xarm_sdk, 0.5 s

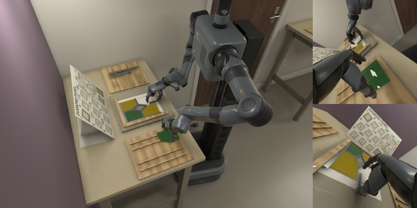R 378 -45 32, 24 2 -97, 97 8 24, 38, tips 17 9 123, 27 84 124, 6 44 74, -13 40 67. L 332 237 52, 10 -1 -99, -20 98 -3, 95, tips 16 9 123, 29 -101 125, 6 -103 125, -13 -40 66. Base. Camera 539 942 1061, -12 -67 -73, -98 18 0
right.set_servo_cartesian([378.3, -44.6, 32.5, 166.3, 0.2, 94.7])
right.set_gripper_position(336)
right.move_thumb(16.7, 9.2, 123.4)
right.move_index(26.9, 83.6, 124.5)
right.move_middle(5.6, 43.6, 74.5)
right.move_ring(-13.1, 40.4, 66.6)
left.set_servo_cartesian([332.0, 237.2, 51.5, -178.4, 5.8, -168.1])
left.set_gripper_position(841)
left.move_thumb(16.3, 9.3, 122.5)
left.move_index(28.6, -101.2, 125.1)
left.move_middle(5.6, -103.0, 124.8)
left.move_ring(-13.1, -40.0, 66.2)
base.move(0.0, 0.0, 0.0)

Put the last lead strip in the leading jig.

right.set_servo_cartesian([395.4, -40.9, 33.2, 165.2, 0.0, 94.7])
right.set_gripper_position(337)
right.move_thumb(16.6, 8.9, 123.5)
right.move_middle(5.6, 43.7, 74.3)
right.move_ring(-13.1, 40.4, 66.7)
left.set_servo_cartesian([332.4, 237.3, 51.5, -178.4, 5.8, -168.1])
left.move_thumb(16.3, 9.6, 123.6)
left.move_index(28.3, -102.9, 124.3)
left.move_middle(5.6, -102.7, 124.8)
left.move_ring(-13.4, -40.0, 65.6)
base.move(-0.1, 0.0, 0.0)
